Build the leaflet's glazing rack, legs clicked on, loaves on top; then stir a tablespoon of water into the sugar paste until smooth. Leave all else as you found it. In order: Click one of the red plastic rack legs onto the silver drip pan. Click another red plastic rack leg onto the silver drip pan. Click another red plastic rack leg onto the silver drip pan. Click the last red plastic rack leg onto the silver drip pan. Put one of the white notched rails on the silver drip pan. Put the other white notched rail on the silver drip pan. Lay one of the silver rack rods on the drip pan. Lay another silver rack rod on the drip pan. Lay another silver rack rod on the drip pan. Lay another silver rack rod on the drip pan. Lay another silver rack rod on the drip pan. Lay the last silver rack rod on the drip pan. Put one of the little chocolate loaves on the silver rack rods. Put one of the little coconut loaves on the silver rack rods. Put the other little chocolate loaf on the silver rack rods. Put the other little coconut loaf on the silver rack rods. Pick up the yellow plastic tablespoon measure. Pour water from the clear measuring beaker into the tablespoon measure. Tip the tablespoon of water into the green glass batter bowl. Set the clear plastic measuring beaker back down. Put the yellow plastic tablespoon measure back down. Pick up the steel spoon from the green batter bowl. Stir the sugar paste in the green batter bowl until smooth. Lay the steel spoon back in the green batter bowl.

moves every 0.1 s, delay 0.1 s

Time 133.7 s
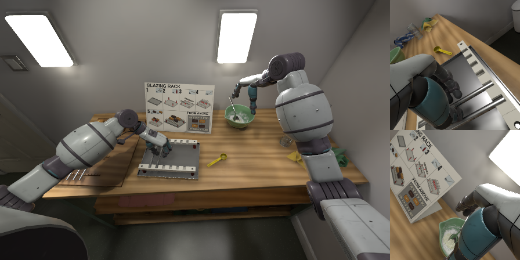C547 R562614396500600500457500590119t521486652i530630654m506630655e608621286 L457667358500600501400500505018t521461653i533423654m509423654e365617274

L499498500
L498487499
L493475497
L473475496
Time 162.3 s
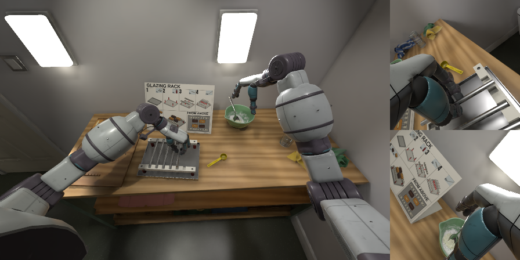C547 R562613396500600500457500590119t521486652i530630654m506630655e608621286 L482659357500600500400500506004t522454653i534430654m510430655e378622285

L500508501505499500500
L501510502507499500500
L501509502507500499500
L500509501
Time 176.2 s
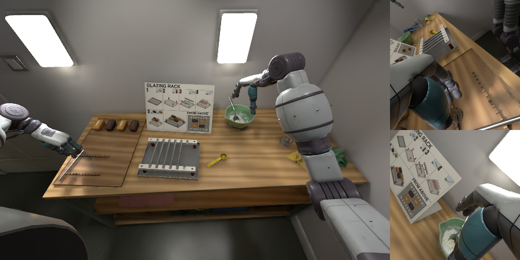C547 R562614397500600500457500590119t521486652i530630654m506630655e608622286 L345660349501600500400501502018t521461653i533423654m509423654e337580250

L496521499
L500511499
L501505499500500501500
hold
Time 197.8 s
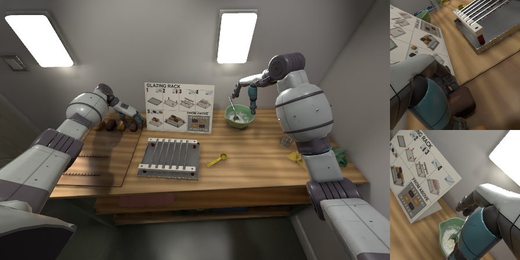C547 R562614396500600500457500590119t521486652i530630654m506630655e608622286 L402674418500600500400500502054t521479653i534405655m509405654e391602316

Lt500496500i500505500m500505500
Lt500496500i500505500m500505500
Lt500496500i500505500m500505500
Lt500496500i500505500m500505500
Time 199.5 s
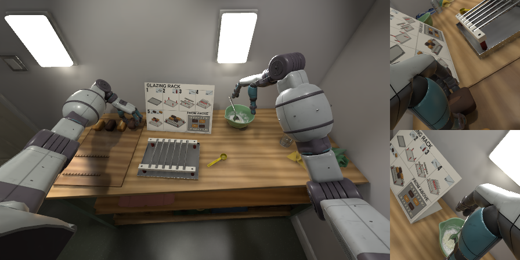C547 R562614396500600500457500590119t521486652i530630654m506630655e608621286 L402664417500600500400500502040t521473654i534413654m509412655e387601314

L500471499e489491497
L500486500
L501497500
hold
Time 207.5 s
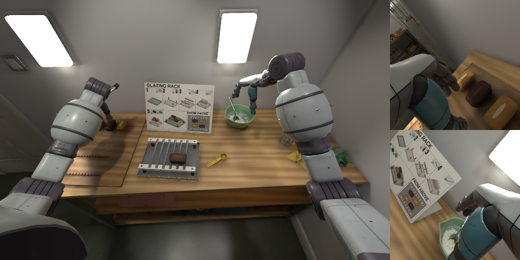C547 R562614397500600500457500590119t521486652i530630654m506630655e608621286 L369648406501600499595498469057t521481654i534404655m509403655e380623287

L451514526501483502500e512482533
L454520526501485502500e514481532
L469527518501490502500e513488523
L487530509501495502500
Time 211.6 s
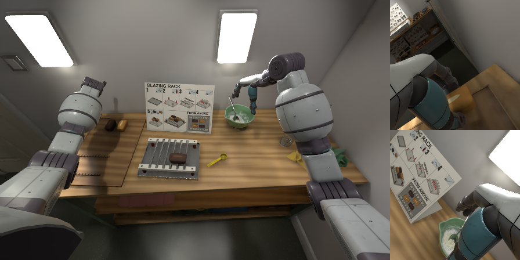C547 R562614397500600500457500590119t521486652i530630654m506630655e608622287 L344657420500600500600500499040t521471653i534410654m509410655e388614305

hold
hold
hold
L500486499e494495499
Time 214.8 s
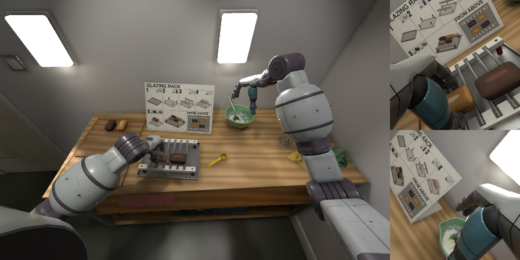C547 R562614396500600500457500590119t521486652i530630654m506630655e608621286 L457660349500600500495500400040t521471653i534410654m509410655e371632248

hold
L500501500
hold
hold
Lt501494499i499503500m500503500
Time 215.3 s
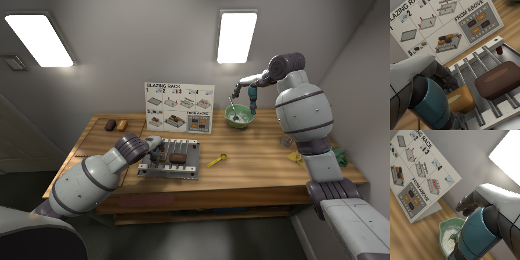C547 R562614396500600500457500590119t521486652i530630654m506630655e608621286 L457661349500600500495500400040t521471653i533411654m510411654e370633248

Lt500498500i500501500m500501500
Lt500501500i500499500m500499500
hold
Lt500501500i500499500m500499500
Lt500501500i500499500m500499500
Lt500503500i500497500m500497500
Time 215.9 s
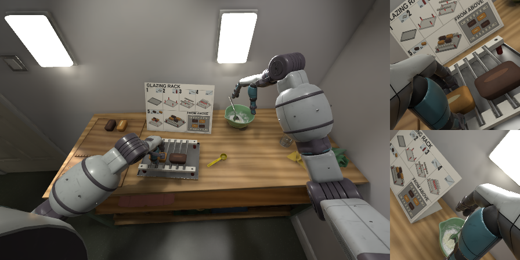C547 R562614396500600500457500590119t521486652i530630654m506630655e608621286 L457661349500600500495500400044t521473653i534409654m510409654e370633248

Lt500508500i500493500m500493500
Li500494500m500495500
Li500497500
Lm499500500
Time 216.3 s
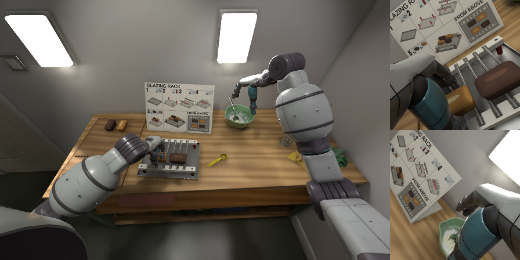C547 R562614396500600500457500590119t521486652i530630654m506630655e608621286 L457661349500600500495500400057t521481653i534403654m510403654e370633248

hold
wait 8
L500498500
L499487500
L496475503500498500500
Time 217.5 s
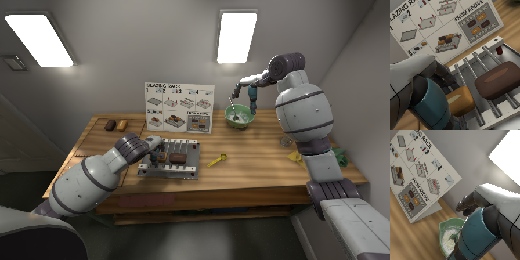C547 R562614396500600500457500590119t521486652i530630654m506630655e608622286 L457659349500600500495500400057t521481653i534403654m509403654e370632249

L481472514500491501500
L466477524500483500500
L455485533500477500500
L450490537500475500500
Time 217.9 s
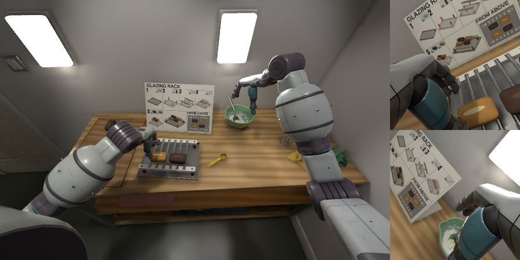C547 R562614396500600500457500590119t521486652i530630654m506630655e608621286 L447650356501600500511500401057t521481653i534403654m509403654e370631252

L448494540500474501500e507500518
L448496541500474501500e507499521
L448496541500475501500
L448497539500475501500
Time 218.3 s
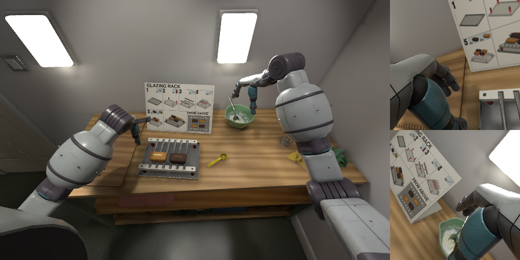C547 R562614396500600500457500590119t521486652i530630654m506630655e608622286 L423647374501600499550499413057t521481653i534403654m509403654e374632261

L449496539501474501500
L450497539501474502500
L449500539500474502500e513494532
L448503539500474501500e512492533
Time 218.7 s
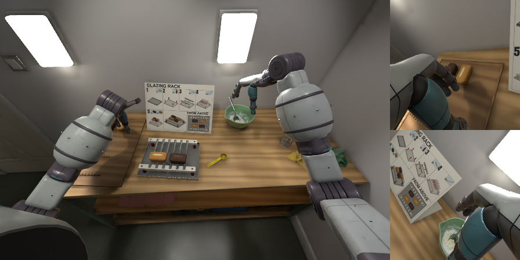C547 R562614397500600500457500590119t521486652i530630654m506630655e608622286 L402646390501600499578499437057t521481653i534403654m509403654e379631273

L448503540501475501500e513490535
L449504539500475502500
L450503540501474502500
L451506539501475502500
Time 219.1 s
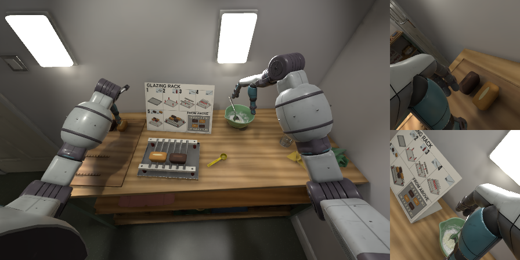C547 R562614397500600500457500590119t521486652i530630654m506630655e608621286 L380647406501600499595498470057t521481653i534403654m509403654e386626289

L454516536501477502500
L459524531501480502500
L474531520501487502500
L489531509501494502500e507499507
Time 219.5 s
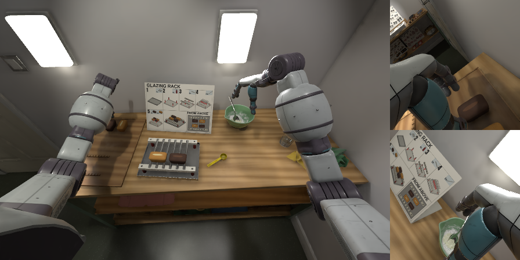C547 R562614397500600500457500590119t521486652i530630654m506630655e608621286 L364656418501600499600498497057t521481653i534403654m509403654e394620303

L498523502
L499512500
hold
hold
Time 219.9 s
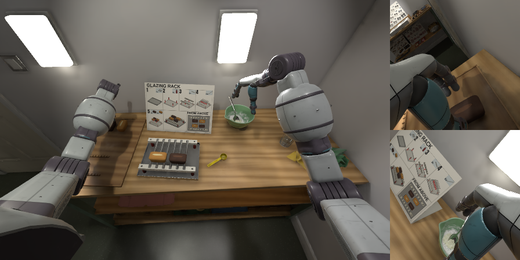C547 R562613396500600500457500590119t521486652i530630654m506630655e608621286 L363662419500600500600500499057t521481653i534403654m509403654e394621303

L501501501500500500500
hold
L500502500
L500507500
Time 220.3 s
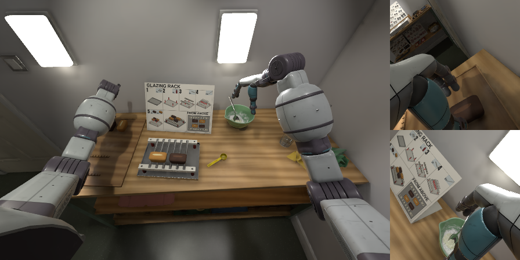C547 R562614396500600500457500590119t521486652i530630654m506630655e608621286 L363662419500600500600500499057t521481653i534403654m509403654e394621303

L501513500500501500500
L502517500
L501518500
L500518500
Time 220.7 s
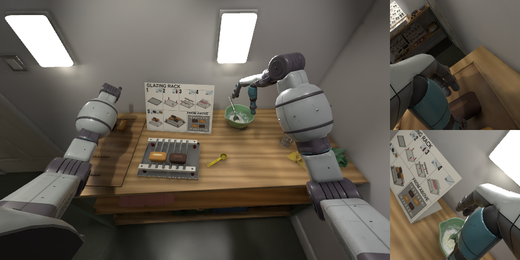C547 R562614396500600500457500590119t521486652i530630654m506630655e608622286 L364669419500600500600500498057t521481653i534403654m509403654e396622303

L500516500
L500513500
L500509500
hold
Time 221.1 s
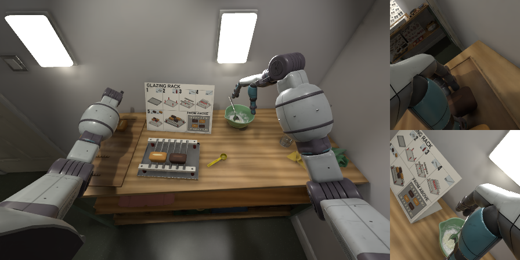C547 R562614396500600500457500590119t521486652i530630654m506630655e608621286 L364674419500600500600500498057t521481653i534403654m509403654e397623302

hold
hold
Lt500496500i500503500m500503500
Lt500494500i500505500m500505500
hold
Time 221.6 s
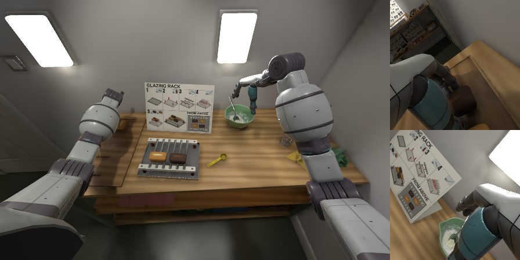C547 R562614396500600500457500590119t521486652i530630654m506630655e608621286 L364675419500600500600500498054t521479654i534405654m509405654e397623302

Lt500495499i500504500m500505500
Lt500496499i500504500m500505500
Lt500496500i500504500
Lt500502500i500504500m501500500
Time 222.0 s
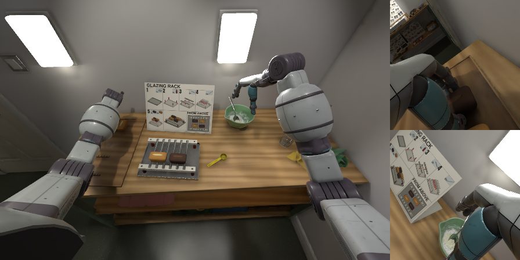C547 R562614396500600500457500590119t521486652i530630654m506630655e608621286 L364675419500600500600500498043t521474653i534410654m509411654e397623302

Lt500501500i500499500m500501500
Lt500496499i500501500m500502499
Lt501492499i499502500m500504499
Lt501492499
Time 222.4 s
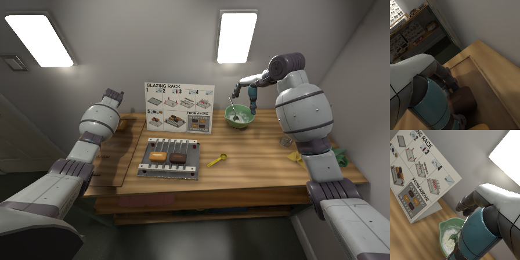C547 R562614396500600500457500590119t521486652i530630654m506630655e608621286 L364675419500600500600500498042t521473653i534411655m509412654e397623302

Lt501492499i500504499m500505499
Lt500493499
Li500504499
L500498500
L500493500
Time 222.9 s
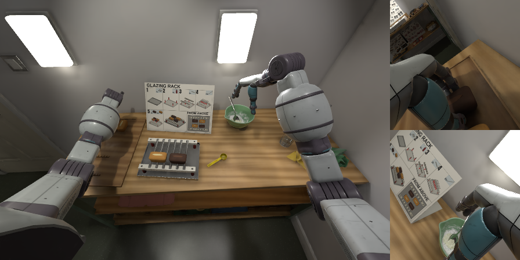C547 R562614396500600500457500590119t521486652i530630654m506630655e608621286 L364675419500600500600500498041t521473653i534412654m509412654e397623302

L500483500
L499472500
L498465500
L499463500
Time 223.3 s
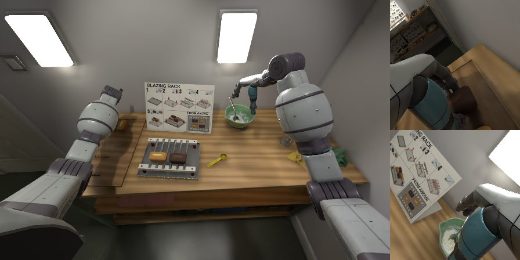C547 R562614396500600500457500590119t521486652i530630654m506630655e608621286 L364668419500600500600500498041t521473653i534412654m509412654e396622302

L501472500
L501487501e496494502
hold
hold
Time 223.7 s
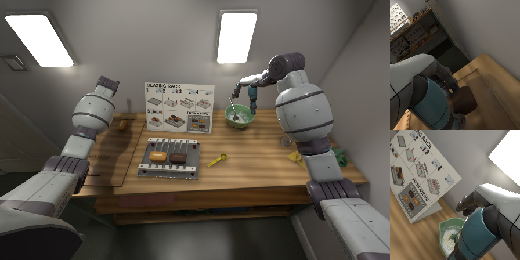C547 R562614397500600500457500590119t521486652i530630654m506630655e608622286 L364657419500600500600500498041t521473653i534412654m509412654e394620304

L500499500
L500492500
L500479500
L508470496500504500500
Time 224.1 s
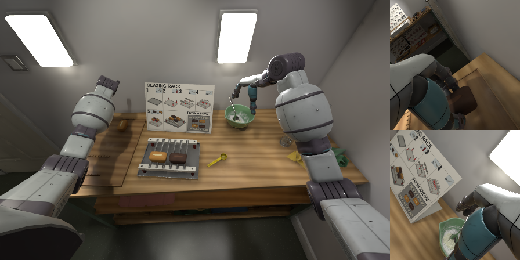C547 R562614396500600500457500590119t521486652i530630654m506630655e608621286 L364655419500600500600500498041t521473653i534412654m509412654e393619304

L522469488500512500500
L537479480500519500500
L549492475499524500500e486518468
L554501473499526499500e486518466
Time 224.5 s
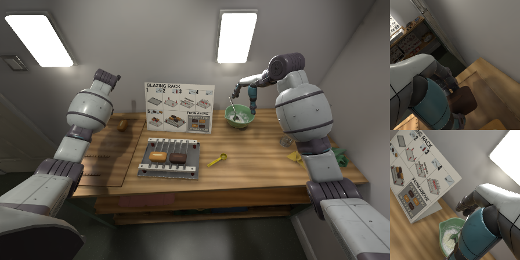C547 R562614397500600500457500590119t521486652i530630654m506630655e608622286 L374645414499600501598501479041t521473653i534412654m509412654e388623295

L556502471499527499500e487516466
L555501470499527499500e488514468
L554501468499527499500e488511469
L554503468499527498500e489509471
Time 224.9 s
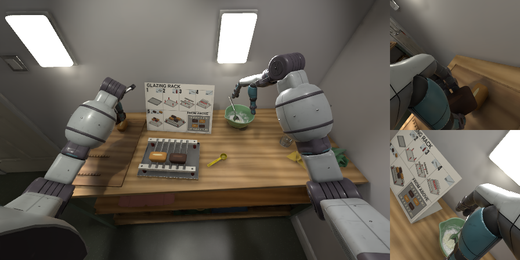C547 R562614397500600500457500590119t521486652i530630654m506630655e608622286 L397645402498600500582502443041t521473653i534412654m509412654e383629282

L557505469499527498500e491508474
L558505470499528499500e492506478
L557502470499528499500e492504482
L555497471499527498500e493502486
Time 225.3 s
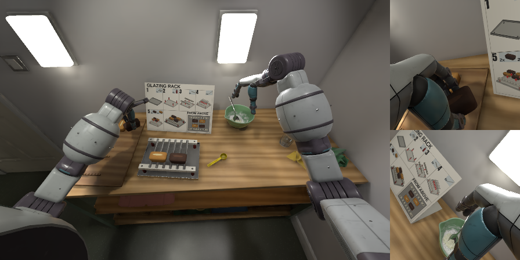C547 R562614397500600500457500590119t521486652i530630654m506630655e608622287 L418647391499600500558501419041t521473653i534412654m509412654e380631274

L555496470499527498500e494500489
L556496470499527499500e496500493
L556496470499527499500e498500496
L550508475499524498500e500503494
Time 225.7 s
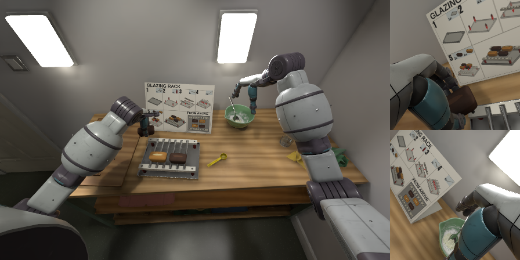C547 R562614397500600500457500590119t521486652i530630654m506630655e608621287 L441645379499600500523501403041t521473653i534412654m509412654e378631270

L539528482500519498500e501507488
L524540489499512499500
L510536495499506499500
L502523500
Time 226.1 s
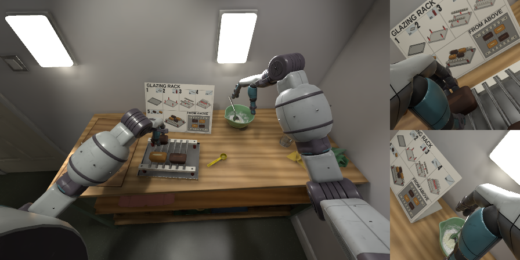C547 R562614396500600500457500590119t521486652i530630654m506630655e608622286 L457654370499600500496500400041t521473653i534412654m509412654e378633266

L500514500
hold
L500502500
L500501500
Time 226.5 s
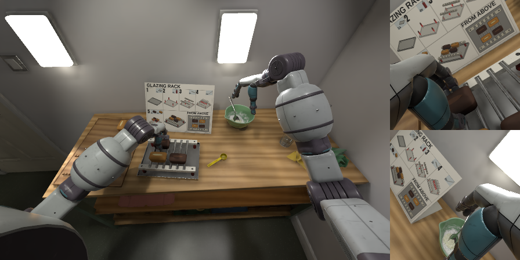C547 R562614396500600500457500590119t521486652i530630654m506630655e608621286 L457660370500600500494500400041t521473653i534412654m509412654e378635263

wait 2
Lt500496500i500502500m500502500
Lt499500500i500501500m500501500
Lt500501500i500499500m500499500
hold
Lt500501500i500498500m500499500
Lt500501500m500498500
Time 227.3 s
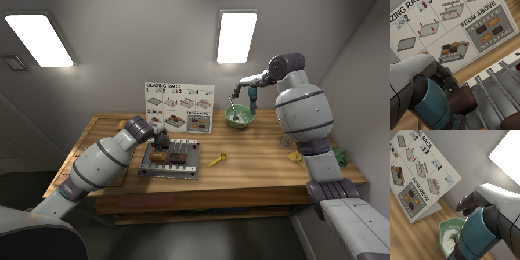C547 R562614396500600500457500590119t521486652i530630654m506630655e608622286 L457660370500600500494500400044t521475653i534411654m509411654e378635263

Lt500505500i500495500m500495500
L500500500t500506500i500494500m500493500
hold
Li500497500
hold
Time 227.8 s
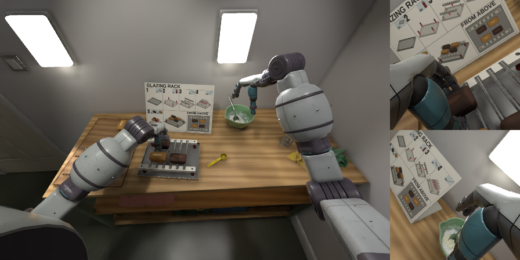C547 R562614396500600500457500590119t521486652i530630654m506630655e608621286 L457660370500600500494500400055t521480653i534405654m509404654e378635263

hold
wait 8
L499492500
L498479500500499500500
L489471506501493500500
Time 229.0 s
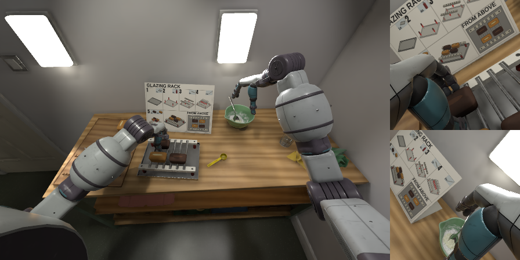C547 R562614396500600500457500590119t521486652i530630654m506630655e608621286 L457657370500600500495500400057t521481653i534404654m509404654e378634264

L475473516500484500500
L462480525500477500500
L456488530500473500500
L454494531500472501500e510500516
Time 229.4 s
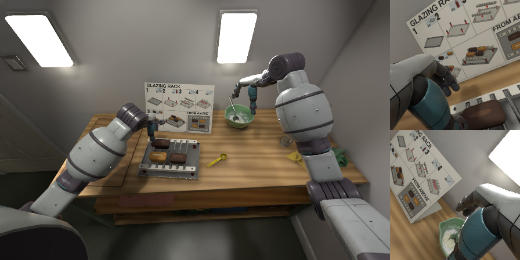C547 R562614396500600500457500590119t521486652i530630654m506630655e608622286 L443648379501600500524500403057t521481653i534404654m509404654e380634269

L454496532500472501500e511499519
L454498532500472501500e513499521
L455500532500471501500e515499522
L455500532500471501500
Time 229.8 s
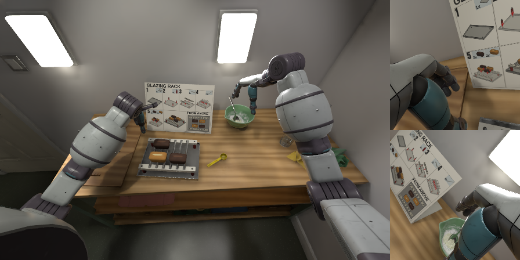C547 R562614396500600500457500590119t521486652i530630654m506630655e608621286 L427647390501600500556499417057t521481653i534404654m509404654e384634275

L456500532500471501500
L455502531500472502500
L456503530500472502500
L454502530501471502500e515488531
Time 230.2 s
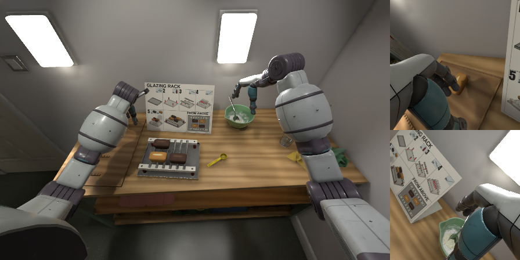C547 R562614397500600500457500590119t521486652i530630654m506630655e608622286 L406647405501600499587499450057t521481653i534403654m509404654e393632289

L455504529501471501500e515485532
L456511528500473501500
L460521527500475502500
L471529520500480502500
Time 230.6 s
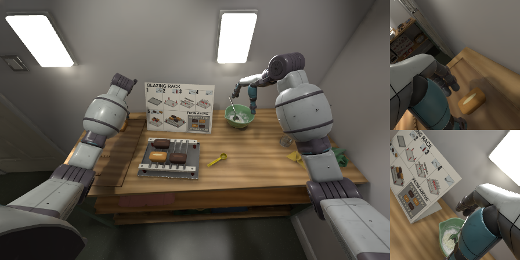C547 R562614397500600500457500590119t521486652i530630654m506630655e608621287 L390650415502600499599498483057t521481653i534403654m509404654e398627299

L484530511501489502500
L494525503
L497515500501499501500
L498507499
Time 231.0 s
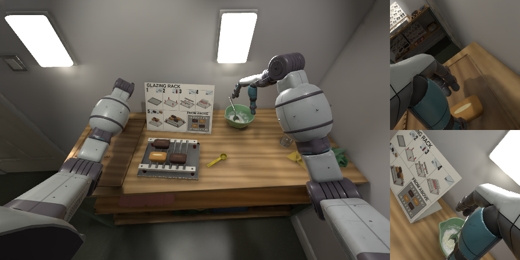C547 R562614397500600500457500590119t521486652i530630654m506630655e608621286 L383662419501600499600499498057t521481653i534403654m509404654e404626304

hold
hold
hold
hold
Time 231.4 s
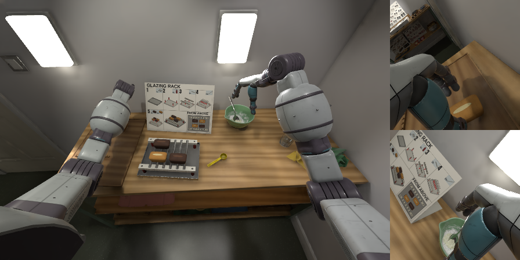C547 R562614397500600500457500590119t521486652i530630654m506630655e608622286 L383663419500600500600500498057t521481653i534403654m509404654e404626304

L499506499
L498513499
L498518499
L499518500500499500500
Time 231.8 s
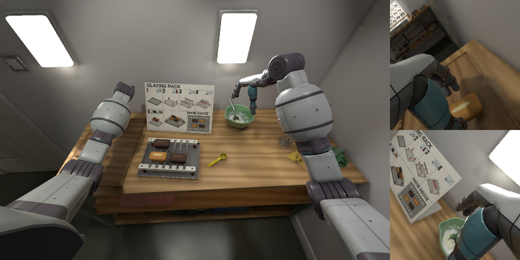C547 R562614397500600500457500590119t521486652i530630654m506630655e608622286 L382667419500600500600500498057t521481653i534403654m509404654e404627303

L500517501
L501516501
L501513501
L501508501
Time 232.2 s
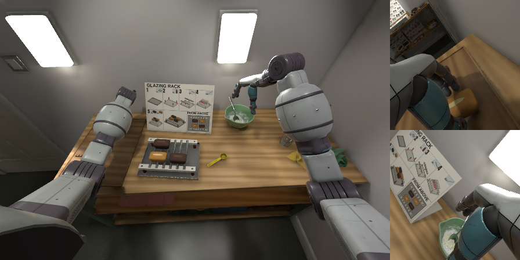C547 R562614397500600500457500590119t521486652i530630654m506630655e608621286 L383674419500600500600500499057t521481653i534403654m509404654e406628303

L500504501
hold
hold
hold
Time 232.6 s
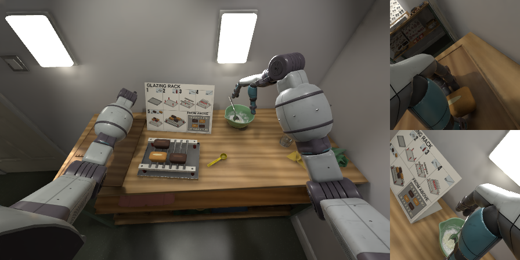C547 R562614397500600500457500590119t521486652i530630654m506630655e608621286 L383675419500600500600500499057t521481653i534403654m509404654e406628303

Lt500495500i500503500m500504500
Lt500494500i500505500m500505500
Lm500505500
Lt500496500i500505500m500505500
Lt500496500i500505500m500505500
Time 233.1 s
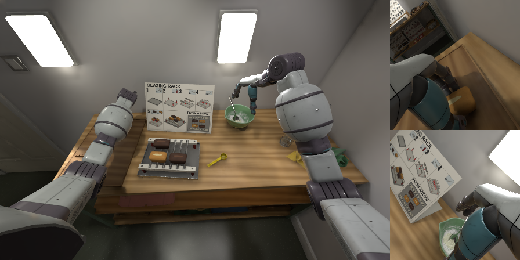C547 R562614397500600500457500590119t521486652i530630654m506630655e608621286 L383675419500600500600500499046t521475653i534409654m509409654e406628303

Lm500505500
Lt500501500i500504500m499500500
Lt500498500i499500500m500501500
Lt501494499i500501500m500502499
Lt501490498i500502499m500504498
